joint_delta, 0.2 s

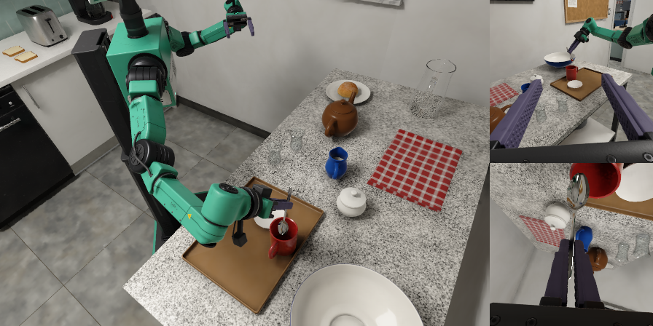R joints -8 67 44 47 -83 91 82, 400 -580 214, 65 35 -68, -63 75 -21, 6. L joints 17 47 -4 101 -47 81 -65, 393 115 361, -1 -100 -7, -100 1 5, 80. Torso joints 829. Camera 282 -1018 845, 4 69 -72, 99 -15 -8

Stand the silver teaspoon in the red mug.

R497472520521506474584494
